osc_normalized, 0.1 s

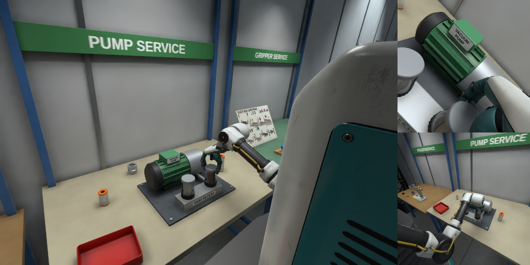R 522 -347 136, 0 -1 -100, 99 17 0, 49, tips 18 14 125, 24 77 125, 6 78 125, -10 42 56, -22 41 51. Base. Camera 8 216 593, 69 -64 -35, -67 -74 4

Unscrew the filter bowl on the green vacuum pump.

[0.000, 0.000, 0.000, 0.006, 0.007, 0.313, 0.29, 0.000, 0.000, 0.000, 0.000, 0.000, 0.000, 0.000, 0.000, 0.000, -0.005, 0.015, -0.006, 0.000, 0.000, 0.000, 0.000, 0.000, 0.000]
